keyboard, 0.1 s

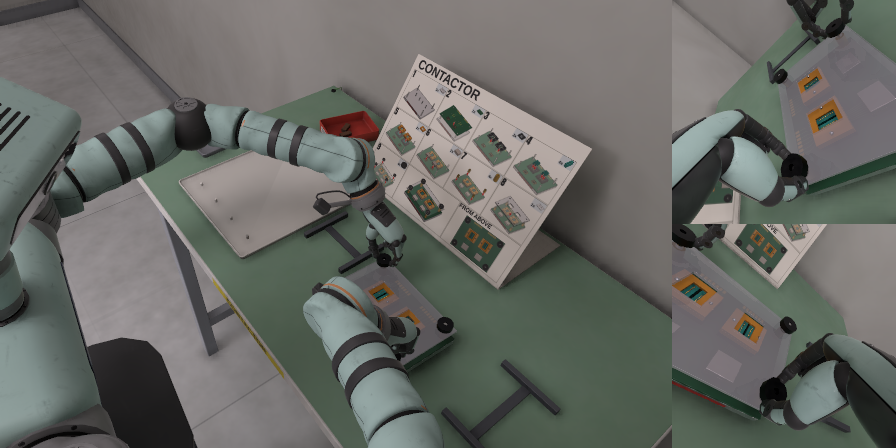R 89 726 440, -1 100 1, 95 0 33, 12, tips 13 22 104, 13 56 105, 6 38 53. L 89 726 644, 0 100 1, -80 -1 60, 12, tips 13 -22 104, 12 -56 105, 5 -38 52. Base. Camera 1647, 0 70 71, 100 0 0

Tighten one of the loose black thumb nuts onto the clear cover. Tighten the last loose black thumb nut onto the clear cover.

R> e7 x12 L> e7 x12
